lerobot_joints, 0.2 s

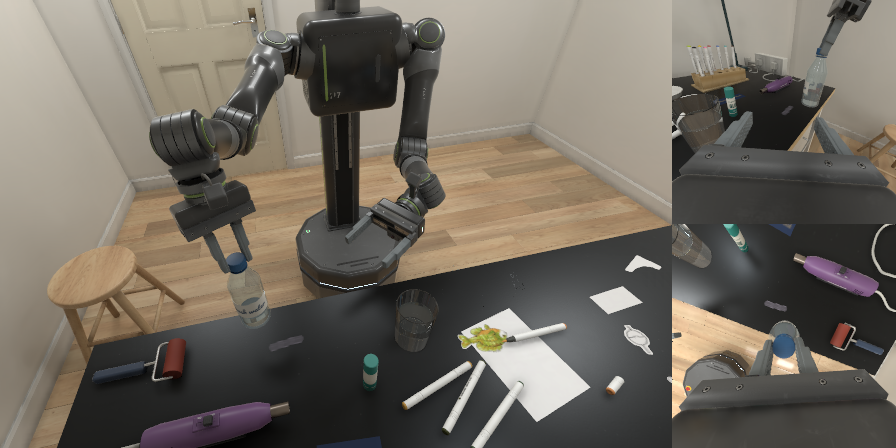R joints 69 31 44 30 -104 150, 732 -374 196, 22 11 -97, 44 -90 0, 30. L joints 40 -14 67 53 -49 121, 691 -125 116, 52 -83 -17, -85 -53 0, 90. Torso joints 599. Camera 1144 -276 594, -75 14 -65, 22 97 -4
{"right_j1.pos": 69.3, "right_j2.pos": 31.4, "right_j3.pos": 44.3, "right_j4.pos": 30.0, "right_j5.pos": -104.4, "right_j6.pos": 150.0, "right_grip.pos": 28, "left_j1.pos": 39.8, "left_j2.pos": -13.9, "left_j3.pos": 67.4, "left_j4.pos": 53.2, "left_j5.pos": -49.0, "left_j6.pos": 121.2, "left_grip.pos": 81, "t1.pos": 599.2}

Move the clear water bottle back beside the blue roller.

{"right_j1.pos": 69.7, "right_j2.pos": 34.2, "right_j3.pos": 39.7, "right_j4.pos": 29.6, "right_j5.pos": -101.3, "right_j6.pos": 150.0, "right_grip.pos": 22, "left_j1.pos": 39.8, "left_j2.pos": -13.9, "left_j3.pos": 67.4, "left_j4.pos": 53.3, "left_j5.pos": -49.0, "left_j6.pos": 121.2, "left_grip.pos": 81, "t1.pos": 599.2}
